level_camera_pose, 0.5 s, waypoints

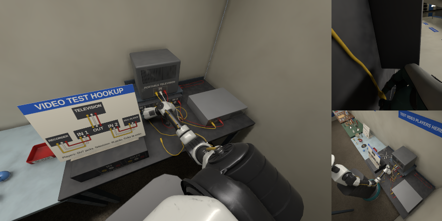R -143 648 555, -42 71 57, -86 -11 -49, 1, tips 14 35 125, 18 59 126, 7 44 66, -10 42 59, -22 41 54. Base. Head -38 45. Camera 669, 1 73 69, 100 -1 0
R464662389458571557414489451001t500500500i500500500m500500500r500500500l500500500 B500500500 E500500

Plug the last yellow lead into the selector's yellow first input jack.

R465664388464568564413500451000t501503500i499498499
